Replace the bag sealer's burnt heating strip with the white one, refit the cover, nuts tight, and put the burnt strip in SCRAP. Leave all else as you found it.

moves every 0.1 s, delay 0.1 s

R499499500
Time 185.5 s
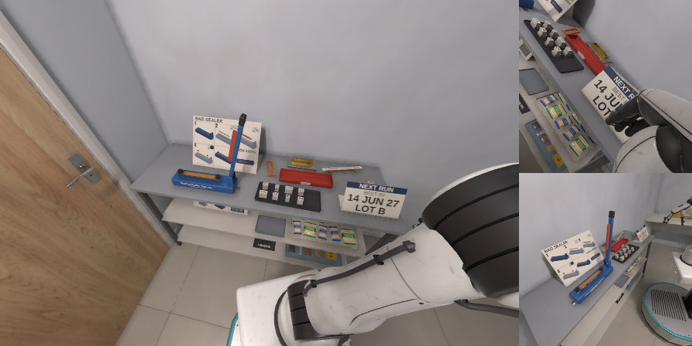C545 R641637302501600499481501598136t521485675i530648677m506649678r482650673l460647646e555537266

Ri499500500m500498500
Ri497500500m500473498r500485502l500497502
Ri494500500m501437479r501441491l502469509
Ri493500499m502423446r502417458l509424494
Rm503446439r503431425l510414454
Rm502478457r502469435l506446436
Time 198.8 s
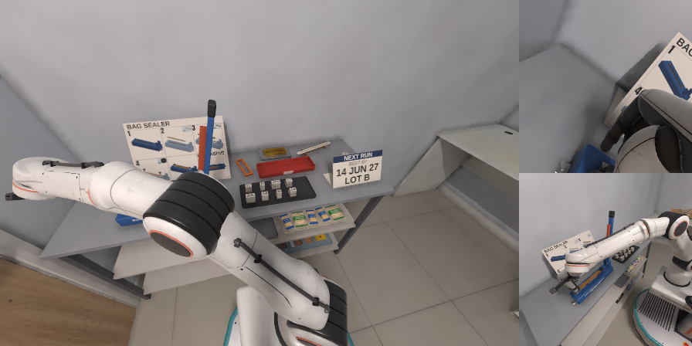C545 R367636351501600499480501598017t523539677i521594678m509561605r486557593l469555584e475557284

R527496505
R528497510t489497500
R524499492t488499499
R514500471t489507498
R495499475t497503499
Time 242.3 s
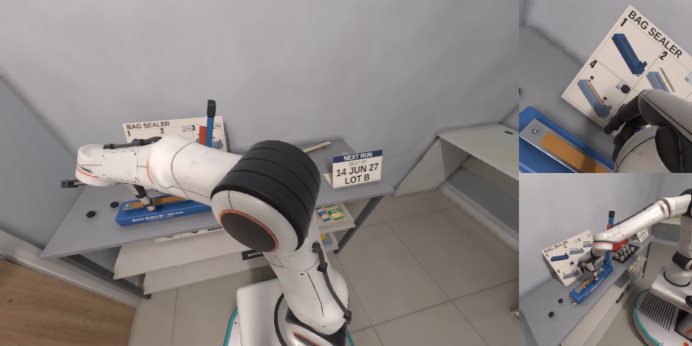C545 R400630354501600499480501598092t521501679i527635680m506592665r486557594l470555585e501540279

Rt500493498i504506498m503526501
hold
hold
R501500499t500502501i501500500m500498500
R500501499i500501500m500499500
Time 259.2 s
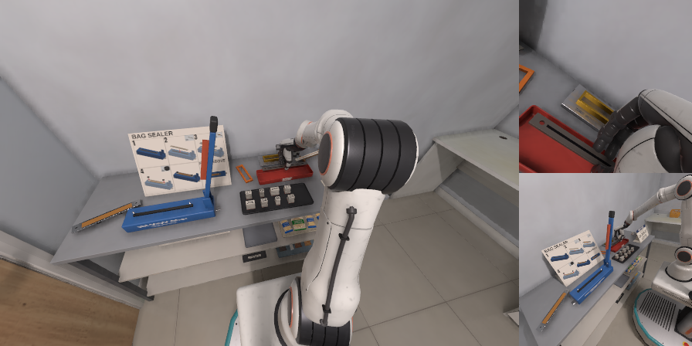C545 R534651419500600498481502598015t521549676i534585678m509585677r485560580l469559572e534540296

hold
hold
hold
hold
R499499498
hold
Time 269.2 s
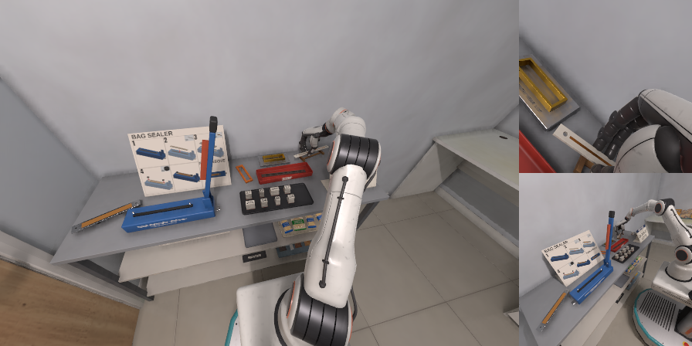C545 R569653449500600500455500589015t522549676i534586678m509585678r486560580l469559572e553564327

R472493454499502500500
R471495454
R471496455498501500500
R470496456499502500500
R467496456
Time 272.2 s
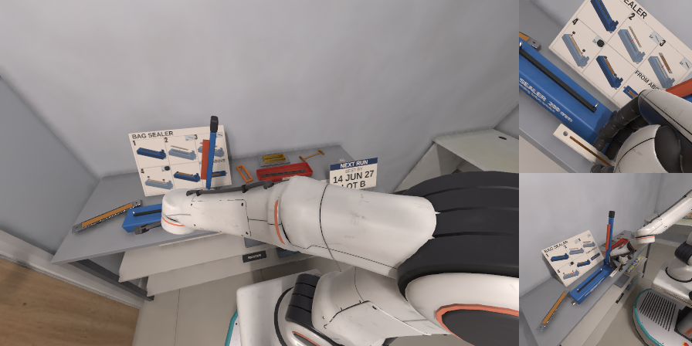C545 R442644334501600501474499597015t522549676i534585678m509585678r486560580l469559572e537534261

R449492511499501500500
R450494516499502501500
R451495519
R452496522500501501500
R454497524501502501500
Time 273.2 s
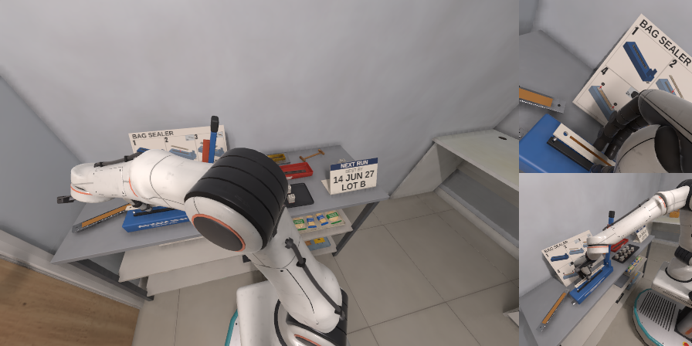C545 R391642351502600498480502598015t522549676i534585678m509585678r486560580l469559572e492544281

hold
hold
R502498499501500501500
hold
R501499500
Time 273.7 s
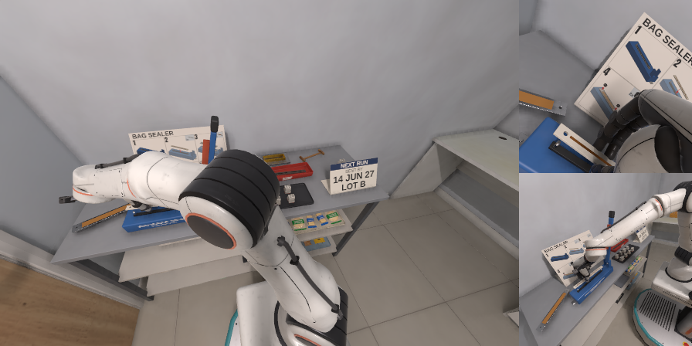C545 R390643352501600499481501598015t521549676i534585678m509585678r486560580l469559572e491545282

R501500500
R500503499500499498500
R500504498501499497500
R500505498501499497500
R501504498
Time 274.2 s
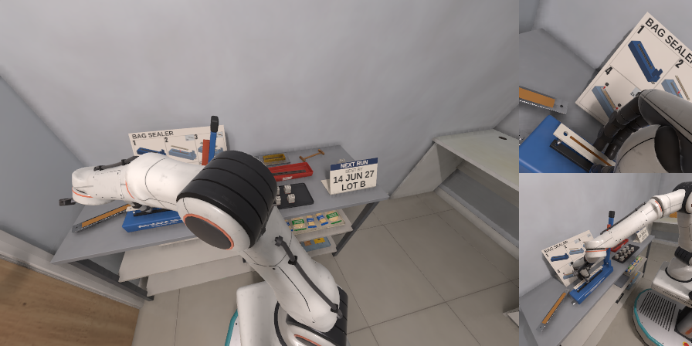C545 R390645352503600500480501598015t522549676i534585678m509585678r486560580l469559572e489546282

R501503499
R501501500
hold
hold
hold
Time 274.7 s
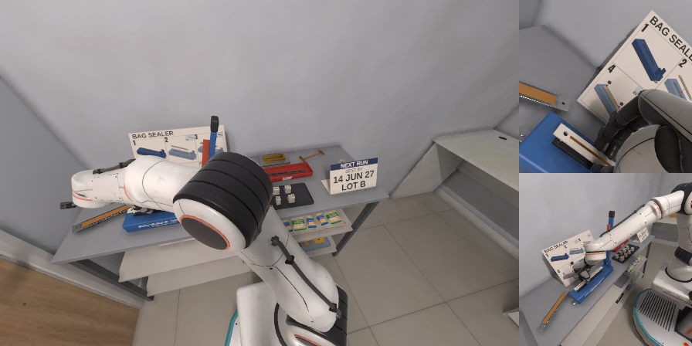C545 R390646352504600500479501598015t522549676i534585678m509585678r486560580l469559572e489546282

hold
R502499500
R503499500
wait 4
R501503499e499505500
R501507499e499509500
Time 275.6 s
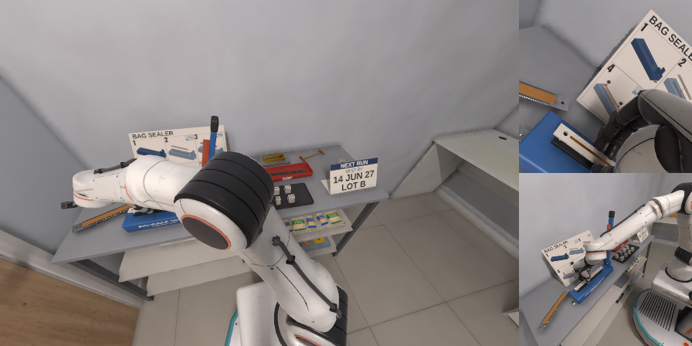C545 R390646352504600500479501598015t522549676i534585678m509585678r486560580l469559572e489546282

R501507500e499509500
hold
hold
hold
hold
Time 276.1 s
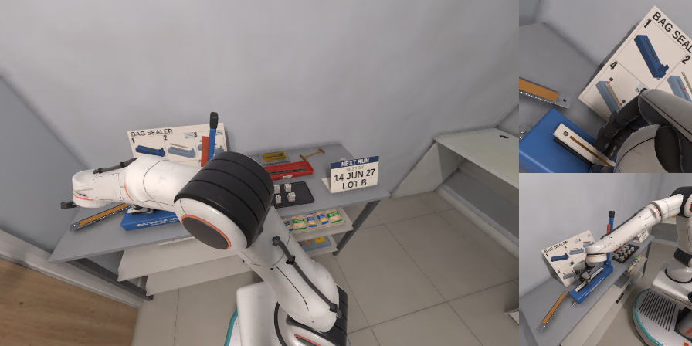C545 R390646352504600500479501598015t521549676i534585678m509585678r486560580l469559572e489546282

R502501500
R502503500
R500502499
R500502498
R500502497
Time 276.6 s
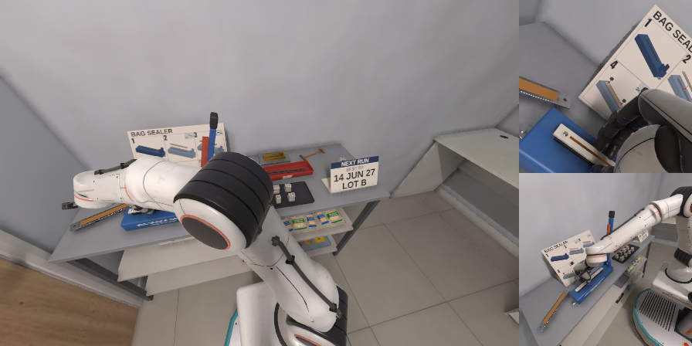C545 R390648352505600500479501598015t521549676i534585678m509585678r486560580l469559572e489546282

R501500497
R503498498
R504499499
R504500500
R503500501
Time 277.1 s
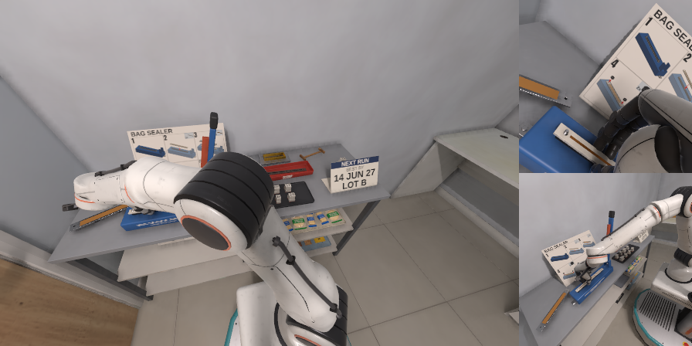C545 R390648351504600500479500598015t522549676i534586678m509586678r486560580l469559572e489546282

R502500501
R501501501
R501503500
R501504498
hold
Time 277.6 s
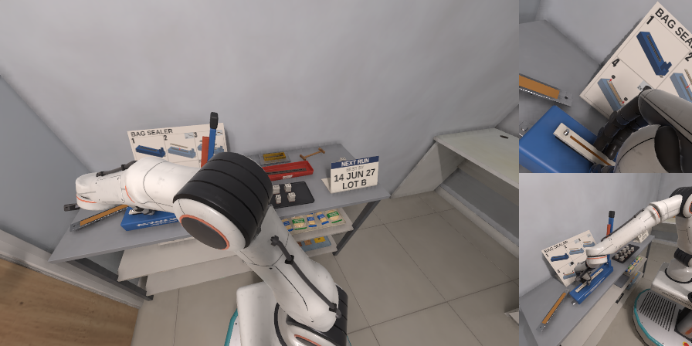C545 R390649352504600500479500598015t522549676i534586678m509585678r486560580l469559572e488546282

hold
hold
R501501501
R501500502m499491496
R500500501
R500500499
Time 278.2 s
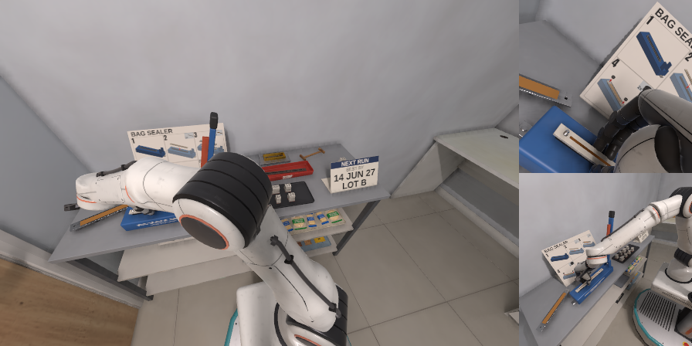C545 R390649352504600500479501598015t521549676i534585678m509585677r486560580l469559572e488547283

R500500498
R501500497
R503500497
R504500499
R504500500
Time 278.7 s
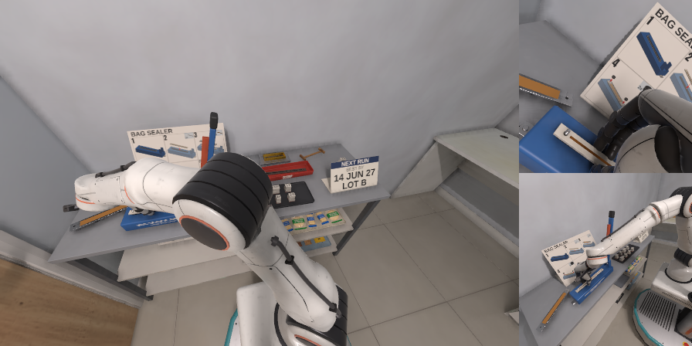C545 R390649352504600501479500598015t521549676i534585678m509585678r486560580l469559572e489546282

R503500501
R502501502
R501501502
R501501501
R501502499
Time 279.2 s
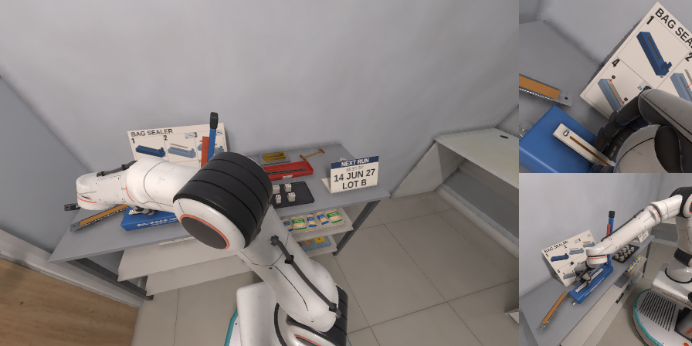C545 R390649352504600500479501598015t522549676i534585678m509585677r486560580l469559572e488547283

hold
hold
R501499500500500500500
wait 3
R501500500t501509498i499496499m500495498
R501501499t500502500i500499500m500499500
R501502499500500499500t500499500i500501500m500501500
Rt500499500i500502500m500502500
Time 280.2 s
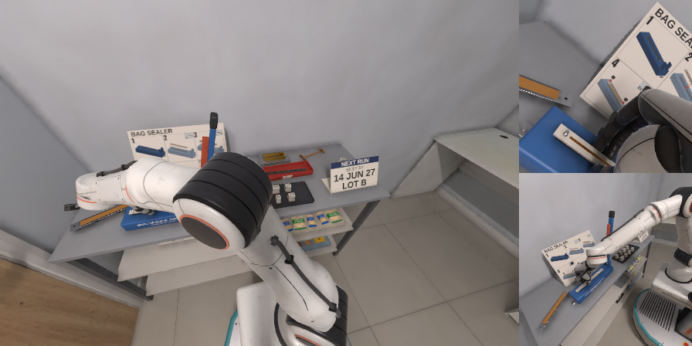C545 R390649352504600500479501598017t521548677i534586678m509586678r486560580l469559572e488547283

Rt500498500i500502500
Rt500497500i500503500m500502500
Rt500492500i500508500m500506500r500499502l501498503
Rt500491500i500509500r500499505l500498505
Rt500490500i500508500r500496507l501496506
Rt500492501i500506501r500498509l501498507
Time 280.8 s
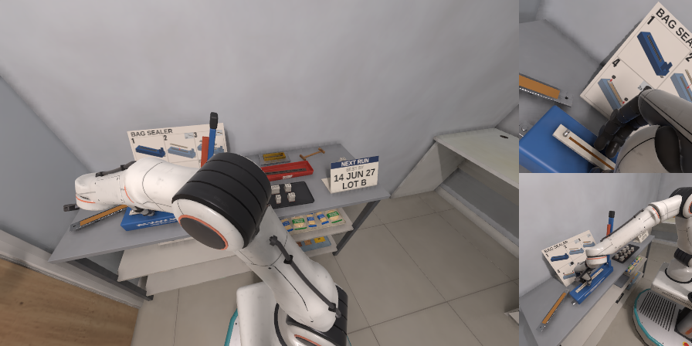C545 R390649352505600500479501598028t521543676i533591677m509592678r486559582l469558575e488547283

Rl500500505
Rt501501500m500499499r500500506l500500505
R501501499t501510499i500498500m500496499r500501500l501500501
R502500499t501516497i500495499m500493498r500500496l501501497
R502496500t501515496i499494498r500500496l501501496
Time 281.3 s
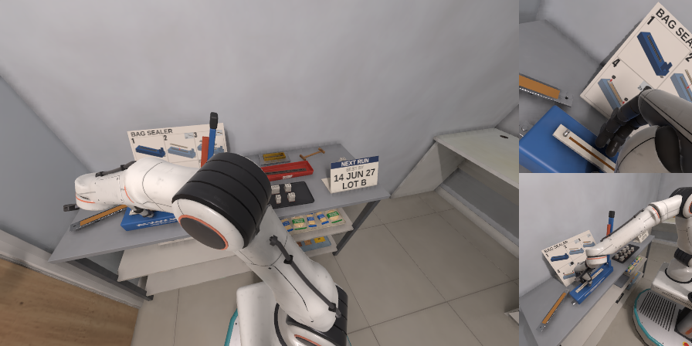C545 R390649352505600500479501598028t522543676i533595678m509590677r486558591l470555583e488547283

R501485499t499494501i500499500m500504501r500500503l500500503
R495474500500498501500t499489502m500506502r500500503l500498504
R483469503500495501500t499489503r500500503
R470473504500493500500t500493501i501505501m500505501r500500502l500500501
R459481501499492500500m500504500
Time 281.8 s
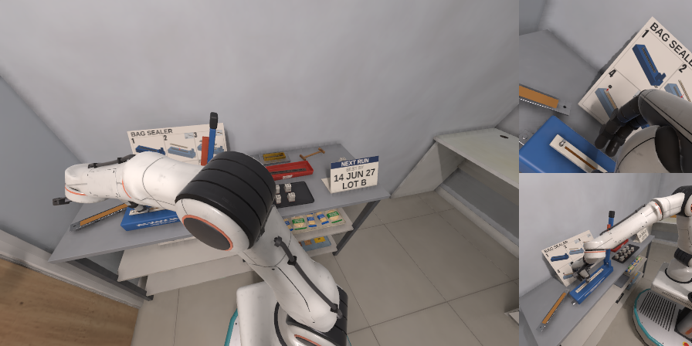C545 R387640353504600501476500597032t521540676i533592677m509593678r486557592l470555584e489546282

R455492497499492501500
R456504492500492502500t500497500i500503500m500503500
R457513489500492502500t500497500i500503500m500503500
R458519492500491502500t500495500i500505500m500505500
R458519498500492503500
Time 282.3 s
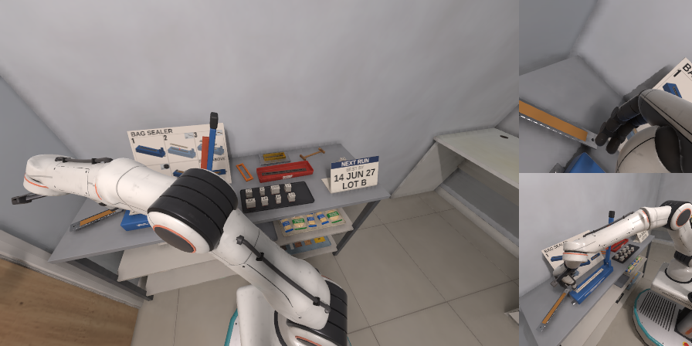C545 R363638350504600500461502592042t521535677i534598678m509598678r486557594l469555584e474558286

R458513504500492503500
R459508506500492503500
R466508507500494503500
R472509507500495503500
R478510506500496502500
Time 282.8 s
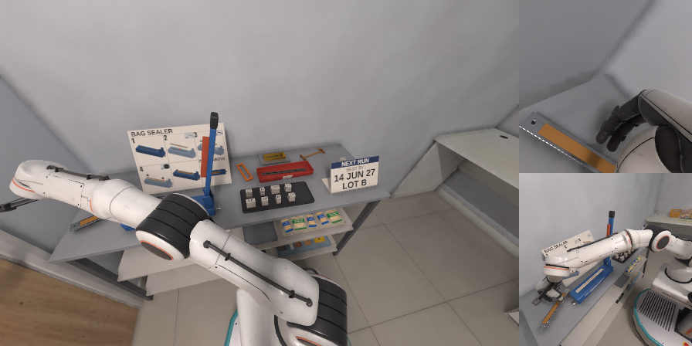C545 R341646352503600500448502585049t521531677i534602678m509602678r486557594l469555584e458579291

R488516503500497502500
R496517501
R500508500
hold
hold
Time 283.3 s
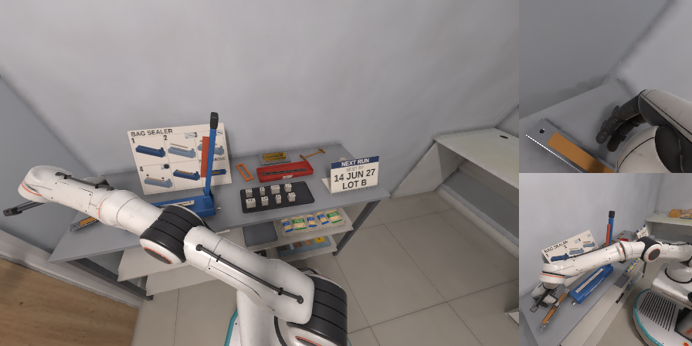C545 R334653354501600499444501583050t521531677i534602678m509602678r486557594l469555584e454590293

hold
R501505499
R501511499
R502513499500501500500
R502510499
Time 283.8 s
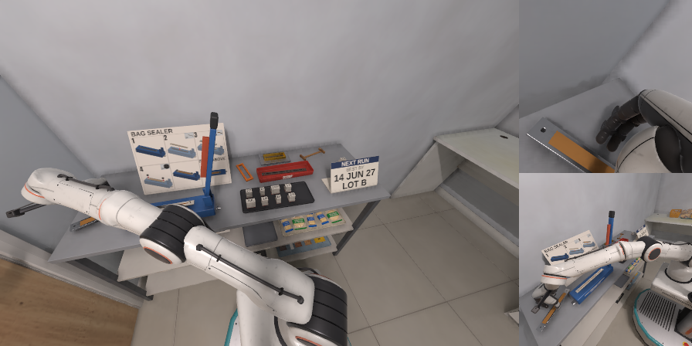C545 R334655354501600500444501583050t521531677i534602678m509602678r486557594l469555584e454589293

R501507500
R501507500
hold
hold
R501498499
